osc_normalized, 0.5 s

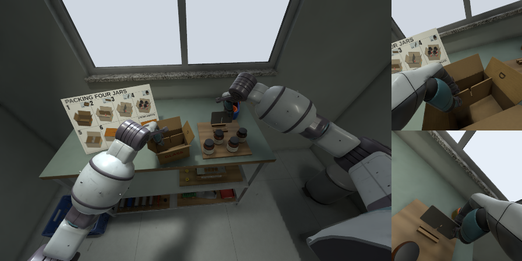R 714 -352 1003, -1 -17 -98, 99 -14 1, 0, tips 21 49 153, 30 66 154, 6 67 154. L 648 36 949, 7 -25 -97, -99 -10 -5, 0, tips 22 -48 153, 29 -68 154, 6 -66 154. Base. Head -14 46. Camera 162 -20 1497, 68 -17 -72, -25 -97 0

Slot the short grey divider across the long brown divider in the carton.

[-0.171, 0.544, 0.281, 0.012, 0.010, -0.559, 1.00, 0.000, 0.000, 0.000, 0.000, 0.000, 0.000, 0.000, 0.000, 0.000, 0.000, 0.000, 0.000, 0.000, 0.000, 0.000, 1.00, 0.000, 0.000, 0.000, 0.000, 0.000, 0.000, 0.000, 0.000, 0.000, 0.000, 0.000, 0.000, 0.000, 0.000]
